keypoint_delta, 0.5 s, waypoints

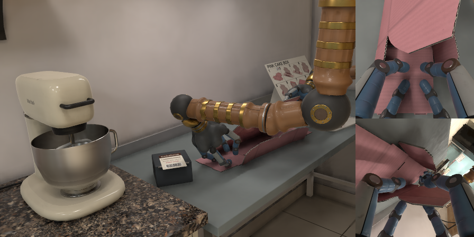R 432 397 1290, -68 47 -57, -40 -88 -25, 59, tips 0 -40 179, 40 0 179, 0 39 179, -40 0 179. L 142 459 1081, 52 77 37, 85 -45 -26, 39, tips 0 29 179, 29 0 179, 0 -29 179, -29 0 179. Base. Camera 1351, -2 27 96, 100 8 0

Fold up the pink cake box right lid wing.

R487475513502493489485507524t500500500i500500500m501500500r500500500 L500510499518489495481509506t500500500i499500500m490478506r481486505
